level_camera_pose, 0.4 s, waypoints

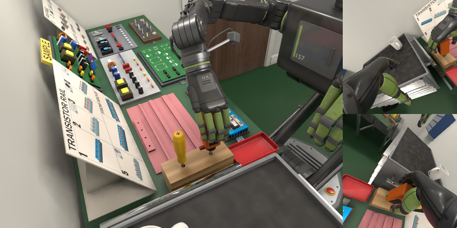R 61 446 438, 0 100 0, 30 0 -95, 70, tips 15 4 124, 21 90 125, 4 89 125, -12 90 122, -27 91 108. L 244 307 293, 0 100 0, 87 0 49, 96, tips 15 12 123, 21 -106 124, 4 -106 125, -13 -107 122, -28 -104 102. Base. Camera 1431, -7 68 73, 100 10 0
R515612359500600500530500405070t500500500i500500500m500500500r500500500l500500500 L561577323500600500587500549096t500500500i500500500m500500500r500500500l500500500 B500500500

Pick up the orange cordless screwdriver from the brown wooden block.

R515612359500600500530500405057t500507500i500492500m500494500r500494500l500492501
